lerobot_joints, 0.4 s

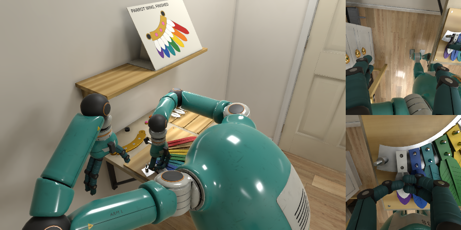R joints 116 35 -66 125 -87 97 28, 321 24 27, 0 2 -100, -4 -100 -2, 0, tips 0 -8 130, 12 7 131, -12 7 130. L joints 112 102 -27 130 -44 115 -19, 299 289 235, 0 0 -100, 0 -100 0, 126, tips 0 75 145, 12 -74 147, -12 -74 147. Torso joints 311. Base. Camera -172 605 774, 50 -69 -53, -82 -58 -2
{"right_j1.pos": 116.4, "right_j2.pos": 34.6, "right_j3.pos": -66.2, "right_j4.pos": 125.4, "right_j5.pos": -87.5, "right_j6.pos": 96.7, "right_j7.pos": 28.5, "right_grip.pos": 0, "right_thumb_x.pos": 0.0, "right_thumb_y.pos": -8.0, "right_thumb_z.pos": 129.8, "right_index_x.pos": 11.5, "right_index_y.pos": 6.8, "right_index_z.pos": 130.9, "right_middle_x.pos": -11.5, "right_middle_y.pos": 6.9, "right_middle_z.pos": 130.5, "left_j1.pos": 111.6, "left_j2.pos": 102.2, "left_j3.pos": -26.9, "left_j4.pos": 129.6, "left_j5.pos": -43.7, "left_j6.pos": 115.2, "left_j7.pos": -18.6, "left_grip.pos": 100, "left_thumb_x.pos": 0.0, "left_thumb_y.pos": 75.1, "left_thumb_z.pos": 145.4, "left_index_x.pos": 11.5, "left_index_y.pos": -74.1, "left_index_z.pos": 146.5, "left_middle_x.pos": -11.5, "left_middle_y.pos": -74.1, "left_middle_z.pos": 146.5, "t1.pos": 310.8, "forward.pos": 0.0, "left.pos": 0.0, "turn_left.pos": 0.0}

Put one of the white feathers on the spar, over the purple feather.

{"right_j1.pos": 116.7, "right_j2.pos": 34.7, "right_j3.pos": -66.0, "right_j4.pos": 125.3, "right_j5.pos": -87.1, "right_j6.pos": 96.9, "right_j7.pos": 28.5, "right_grip.pos": 5, "right_thumb_x.pos": 0.0, "right_thumb_y.pos": -13.5, "right_thumb_z.pos": 129.6, "right_index_x.pos": 11.5, "right_index_y.pos": 11.8, "right_index_z.pos": 131.0, "right_middle_x.pos": -11.5, "right_middle_y.pos": 12.0, "right_middle_z.pos": 130.5, "left_j1.pos": 111.6, "left_j2.pos": 102.2, "left_j3.pos": -26.9, "left_j4.pos": 129.6, "left_j5.pos": -43.7, "left_j6.pos": 115.2, "left_j7.pos": -18.6, "left_grip.pos": 100, "left_thumb_x.pos": 0.0, "left_thumb_y.pos": 75.1, "left_thumb_z.pos": 145.4, "left_index_x.pos": 11.5, "left_index_y.pos": -74.1, "left_index_z.pos": 146.5, "left_middle_x.pos": -11.5, "left_middle_y.pos": -74.1, "left_middle_z.pos": 146.5, "t1.pos": 310.8, "forward.pos": -0.2, "left.pos": -0.1, "turn_left.pos": 0.0}
